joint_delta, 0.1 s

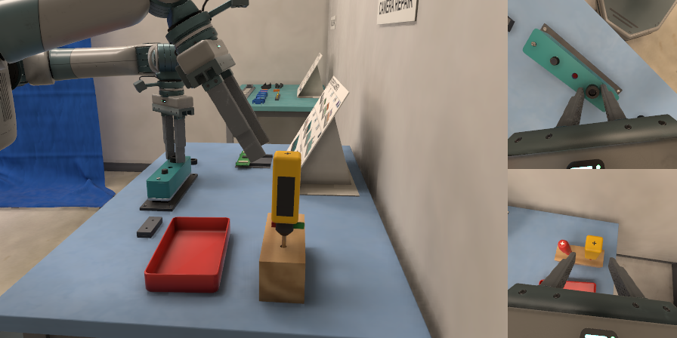R joints 106 59 -90 75 -99 79 -153, 757 -557 239, 49 -9 -87, -18 -98 0, 74. L joints 92 11 -87 92 92 -93 -61, 585 -42 83, 0 0 -100, -61 79 0, 38. Torso joints 569. Camera 695 -1205 402, 8 95 -30, 100 -9 0

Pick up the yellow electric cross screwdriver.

R496502499504499495503500 L498500496502499504491500 T505
